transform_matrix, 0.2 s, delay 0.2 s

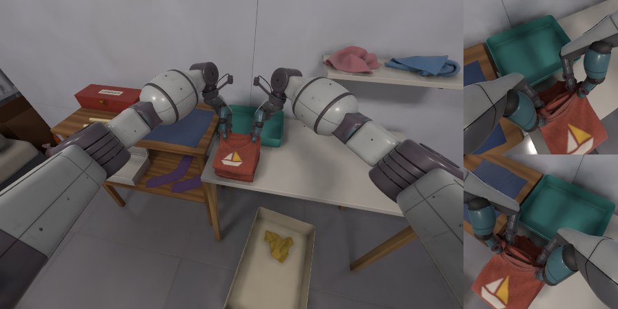R 836 -19 852, -64 27 -72, 76 12 -64, 2, tips 21 42 154, 30 64 155, 6 66 155. L 842 98 852, -67 -18 -72, -74 23 63, 0, tips 21 -41 154, 30 -62 155, 6 -62 154. Base. Head 6 46. Camera 219 8 1384, 69 7 -72, 11 -99 0
right matrix: 0.086 0.763 -0.641 0.836 0.956 0.117 0.269 -0.019 0.280 -0.636 -0.719 0.852; gripper: 0.002; thumb: 0.021 0.042 0.154; index: 0.030 0.064 0.155; middle: 0.006 0.066 0.155
left matrix: -0.051 -0.741 -0.670 0.842 -0.958 0.226 -0.176 0.098 0.282 0.633 -0.721 0.852; gripper: 0.000; thumb: 0.021 -0.041 0.154; index: 0.030 -0.062 0.155; middle: 0.006 -0.062 0.154
base: 0.000 0.000 0.000
head: 0.106 0.801

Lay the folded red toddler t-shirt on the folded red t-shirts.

right matrix: 0.081 0.763 -0.642 0.844 0.957 0.121 0.264 -0.020 0.279 -0.635 -0.720 0.841; gripper: 0.000; thumb: 0.022 0.062 0.148; index: 0.029 0.050 0.151; middle: 0.007 0.060 0.152
left matrix: -0.052 -0.742 -0.668 0.849 -0.958 0.226 -0.176 0.096 0.282 0.631 -0.723 0.842; thumb: 0.023 -0.060 0.148; index: 0.029 -0.051 0.151; middle: 0.006 -0.056 0.152
